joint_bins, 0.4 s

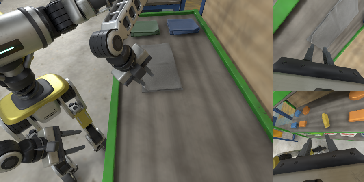R joints 74 43 -109 127 -130 27 -138, 303 20 914, 8 74 -66, 85 -40 -34, 46. L joints 120 49 -117 123 -94 105 56, 381 294 1074, 11 54 -84, 16 82 55, 30. Torso joints 457. Camera 637 2 1449, -48 46 -75, 72 69 -4

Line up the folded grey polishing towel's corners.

128 128 128 128 128 128 128 107 136 148 148 104 161 116 85 69 128
